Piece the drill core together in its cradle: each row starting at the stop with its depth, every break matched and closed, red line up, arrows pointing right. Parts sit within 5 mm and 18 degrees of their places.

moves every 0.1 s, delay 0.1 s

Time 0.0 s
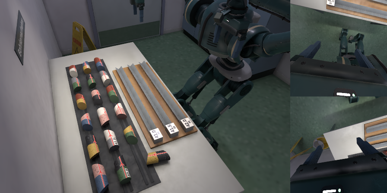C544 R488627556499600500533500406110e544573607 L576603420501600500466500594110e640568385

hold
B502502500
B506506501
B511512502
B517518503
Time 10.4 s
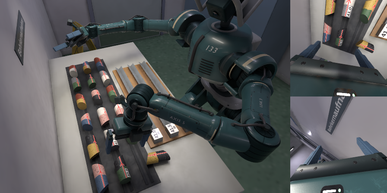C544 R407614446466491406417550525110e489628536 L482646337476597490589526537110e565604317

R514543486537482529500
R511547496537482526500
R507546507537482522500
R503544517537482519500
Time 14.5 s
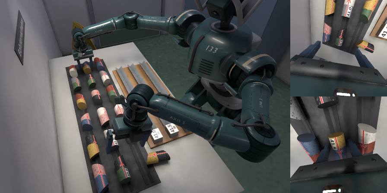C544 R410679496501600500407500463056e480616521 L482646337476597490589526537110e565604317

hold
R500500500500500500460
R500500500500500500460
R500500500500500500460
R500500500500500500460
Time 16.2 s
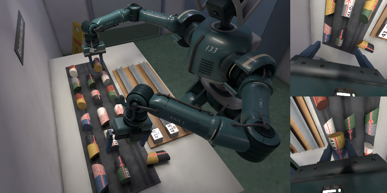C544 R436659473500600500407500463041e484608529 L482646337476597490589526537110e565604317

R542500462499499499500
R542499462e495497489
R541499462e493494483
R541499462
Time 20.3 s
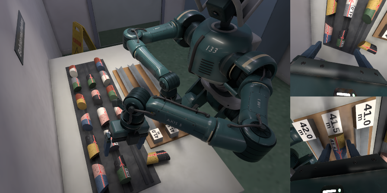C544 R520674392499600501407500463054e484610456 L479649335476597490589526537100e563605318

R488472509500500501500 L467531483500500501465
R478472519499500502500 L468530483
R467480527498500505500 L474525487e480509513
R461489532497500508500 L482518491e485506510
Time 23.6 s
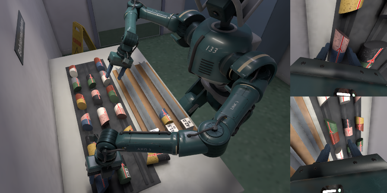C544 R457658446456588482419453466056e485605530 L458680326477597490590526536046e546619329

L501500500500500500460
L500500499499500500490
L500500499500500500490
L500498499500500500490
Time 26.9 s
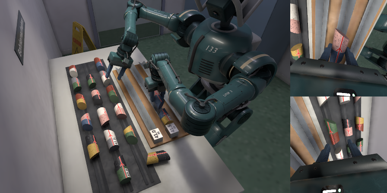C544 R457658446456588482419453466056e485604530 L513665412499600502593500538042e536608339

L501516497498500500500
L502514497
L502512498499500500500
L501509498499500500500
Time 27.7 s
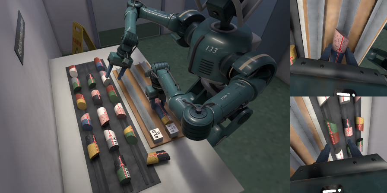C544 R457658446456588482419453466056e485604530 L514675410500600499593501538042e536614339

hold
hold
L500499500
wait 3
L500500500500500500515
L500501500
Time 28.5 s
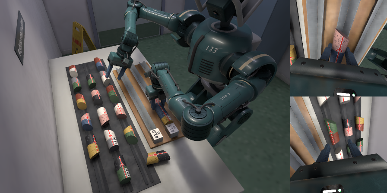C544 R457658446456588482419453466056e485604530 L514675410500600499593501538042e536614339

hold
hold
L501496500
L501485500
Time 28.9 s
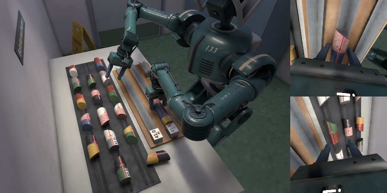C544 R457658446456588482419453466056e485604530 L515675410500600499593501538057e536614339

L496474497
L486469489
L476472479
L467482470
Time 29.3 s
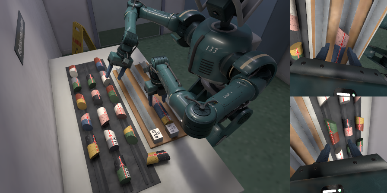C544 R457658446456588482419453466056e485604530 L512666408500600498593501538057e537609338

L462491466
L460496464
L461499464e504499496
L461500464501500501500e502499498
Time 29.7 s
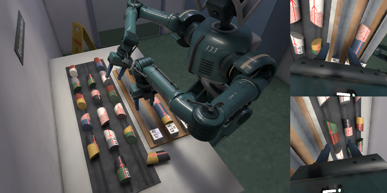C544 R457658446456588482419453466056e485604530 L496661395500600499593500538057e540608334

L460499465e498499502
L460500465
L460502465
L461506466
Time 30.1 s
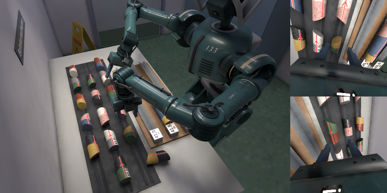C544 R457658446456588482419453466056e485604530 L479660379500600500593500538057e539608335

L466510471
L477514480
L487514489
L494509495
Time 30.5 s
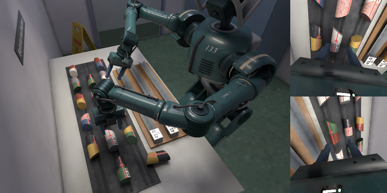C544 R457658446456588482419453466056e485604530 L465665367500600500593499538057e535612340

hold
hold
hold
L500509501
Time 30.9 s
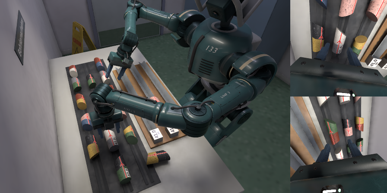C544 R457658446456588482419453466056e485604530 L464666366500600500593500538057e534612340

L500519501499500500500
L501526500499500499500
L501527500e498509502
L500522500
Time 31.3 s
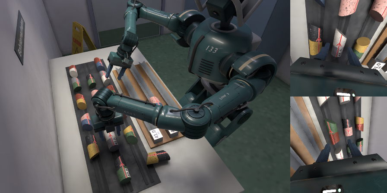C544 R457658446456588482419453466056e485604530 L464673366500600499593500538057e534615341

L500514500
L500506500
hold
hold
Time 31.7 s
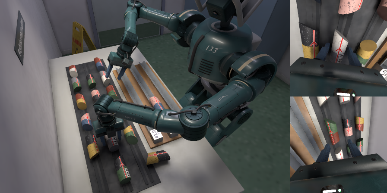C544 R457658446456588482419453466056e485604530 L464680366501600499593500538057e534618341

L500500500500500500460
L500500500500500500460
L500500500500500500460
L500500500500500500460
L500500500500500500490
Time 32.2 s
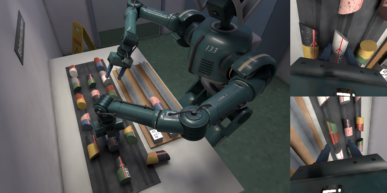C544 R457658446456588482419453466056e485604530 L464680366500600499593500538042e534618341

L500500500500500500490
L500493500500500500490
L500481500
L504466502
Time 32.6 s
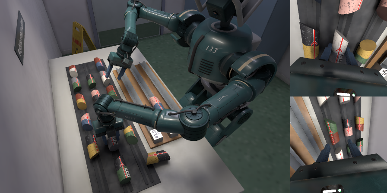C544 R457658446456588482419453466056e485604530 L464678366501600499593500538042e534617341

L512455507
L524459514
L537472521e518484481
L546485525501500500500e522490478
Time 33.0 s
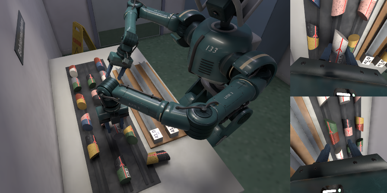C544 R457658446456588482419453466056e485604530 L471662370500600499593501538042e537610337

L550493527e521496480
L550500527501500499500e516501485
L548503527e513500489
L541507524501500499500
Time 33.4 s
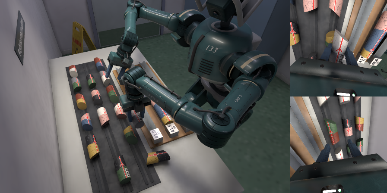C544 R457658446456588482419453466056e485604530 L492660381499600500593501537042e545608329

L530512517
L517510510
L508505504
L502501501
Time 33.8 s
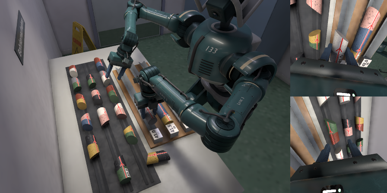C544 R457658446456588482419453466056e485604530 L503664387500600500593500538042e548609327

hold
hold
L500507500
L501515498
L501517497500500499500
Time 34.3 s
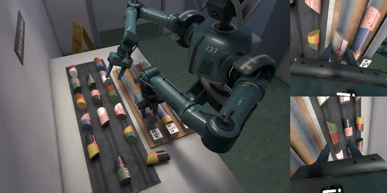C544 R457658446456588482419453466056e485604530 L504665387500600500593500538042e548610327

L501515498
L501513498
L501510498499500500500
L501507498
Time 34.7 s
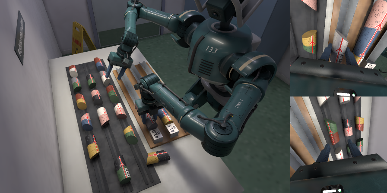C544 R457658446456588482419453466056e485604530 L504673386501600500593499538042e549615326

L501505499
L501504499
L500502500
L500502500
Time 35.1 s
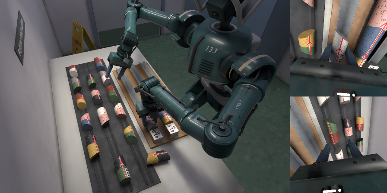C544 R457658446456588482419453466056e485604530 L505675386501600500593499537042e549615326

hold
hold
L500499500
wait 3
L500501500500500500515
hold
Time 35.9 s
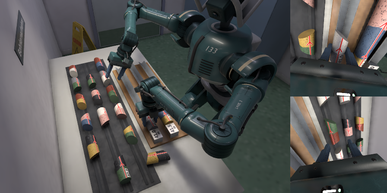C544 R457658446456588482419453466056e485604530 L505675386501600499593499538042e549615326

L500502500
hold
L500496500
L500484500
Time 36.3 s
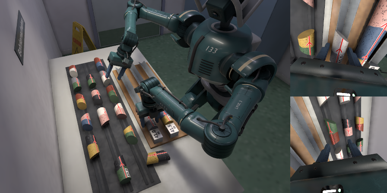C544 R457658446456588482419453466056e485604530 L505676386501600499593499538057e549616326

L497473495
L491468483
L485471470
L479481459
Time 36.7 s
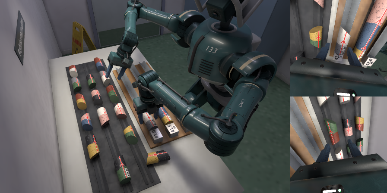C544 R457658446456588482419453466056e485604530 L501663379501600499593499538057e551610324

L476490452
L475496450500500501500e508497495
L475498450
L475499451
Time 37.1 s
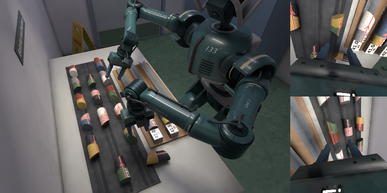C544 R457658446456588482419453466056e485604530 L491660361501600500593499538057e555609322

L475501451
L475504452500500501500
L478509458
L485514470499500501500
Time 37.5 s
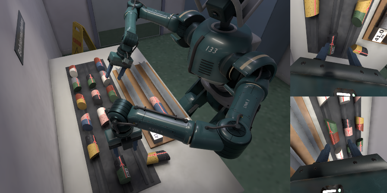C544 R457658446456588482419453466056e485604530 L480661340501600501593499538057e554610323

L491515483
L496509493
hold
L500500501
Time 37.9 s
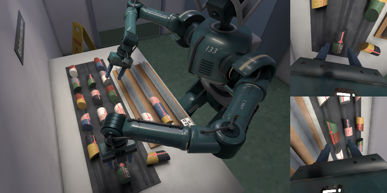C544 R457658446456588482419453466056e485604530 L477666334500600500593500538057e551613324

hold
L500504500
L500512501499500500500
L500521501e498505500
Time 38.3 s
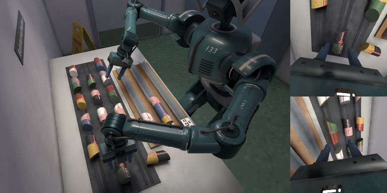C544 R457658446456588482419453466056e485604530 L477667334500600500593500538057e552613324

L500527501499500500500
L500526500
L500519500
L500511499
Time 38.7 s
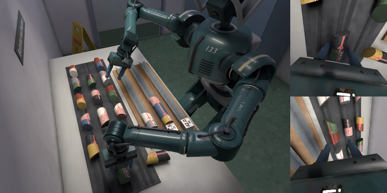C544 R457658446456588482419453466056e485604530 L477678334500600499593500538057e551617324

hold
L500501500
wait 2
L500500500500500500460
L500500500500500500460
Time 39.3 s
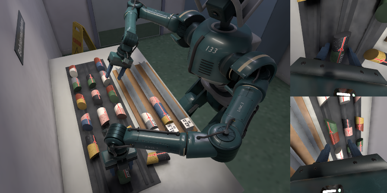C544 R457658446456588482419453466056e485604530 L477679334500600499593500538057e551618324

L500500500500500500460
L500500500500500500460
L500500500500500500490
L500500500500500500490
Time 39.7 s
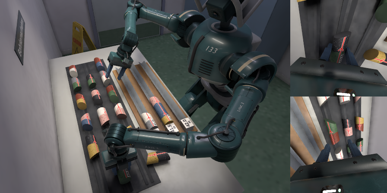C544 R457658446456588482419453466056e485604530 L477679334500600499593500538042e551618324

L500496500500500500490
L500485500
L502470503
L507458509500500499500
L515459517e508480495
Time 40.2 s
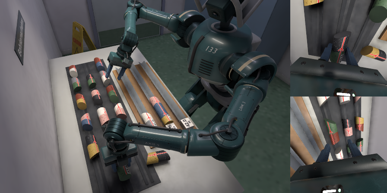C544 R457658446456588482419453466056e485604530 L478669336501600499593500538042e552614323

L524470528501500498500e511486493
L532483537503500496500e514492492
L536492542503500495500
L537497543503500495500
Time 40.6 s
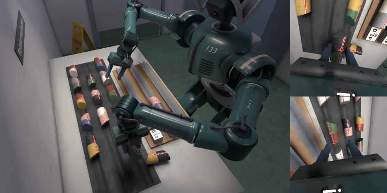C544 R457658446456588482419453466056e485604530 L489660347504600501593496538042e556609321

L537499542503500495500
L537500542503500494500
L537500543503500494500e502498499
L537499543503500495500
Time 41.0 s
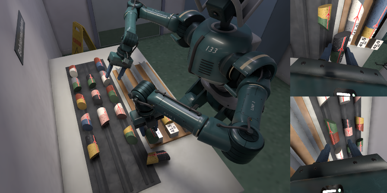C544 R457658446456588482419453466056e485604530 L507660368512599504592487537042e560610319

L537499543503500495500
L537500543503500495500
L537500543503500495500
L537500543503500495500e486499509
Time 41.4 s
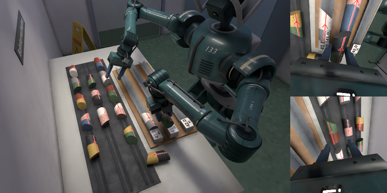C544 R457658446456588482419453466056e485604530 L521660383518598507591481537042e558610320

L536502542503500495500e484499510
L531506538e483500511
L523509528501500498500
L515509517
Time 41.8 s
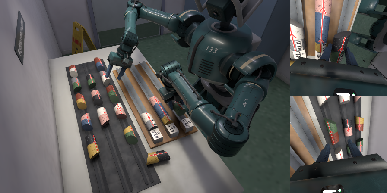C544 R457658446456588482419453466056e485604530 L536661399522597509590476536042e552610324

L507505508
hold
hold
L500507500
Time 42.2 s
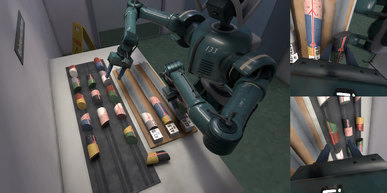C544 R457658446456588482419453466056e485604530 L538663402523597510590475536042e550611325

L501515498
L501517497499500499500
L501515497
L501512498
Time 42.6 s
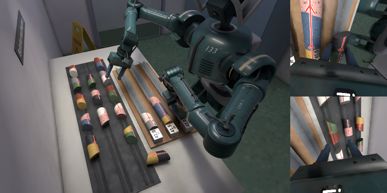C544 R457658446456588482419453466056e485604530 L539669401524597509590475537042e550614325

L501509499
L501507499
L501505499
L500504499
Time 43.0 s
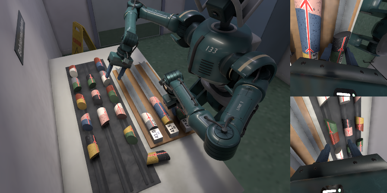C544 R457658446456588482419453466056e485604530 L539674401524597509590475537042e551617325

L500502499
hold
hold
L500499500
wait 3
L500501500500500500515
